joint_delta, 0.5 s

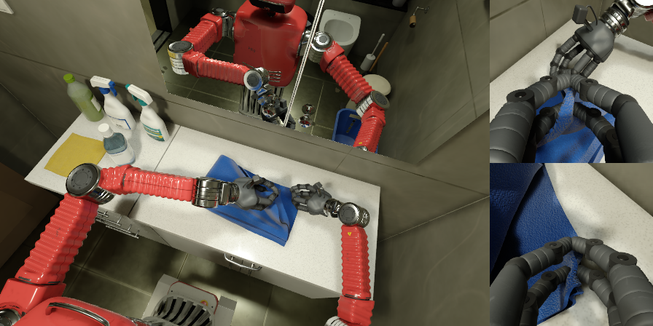R joints 79 56 -59 73 -63 68 -142, 673 -311 57, 34 71 -61, 88 -47 -5, 0, tips 19 -4 147, 18 5 148, -18 10 148, -18 -7 147. L joints 106 7 -82 90 -112 50 -53, 583 -223 186, 46 -69 -56, -83 -56 0, 0, tips 18 4 147, 18 -6 148, -18 -9 148, -18 7 148. Torso joints 314. Camera 257 -206 922, 48 11 -87, 32 -95 5

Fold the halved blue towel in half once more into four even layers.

R497503480502498468468501t500522486i500466477m500464478r500534479 L502505499535479511536500t500475484i500540471m500541472r500461473
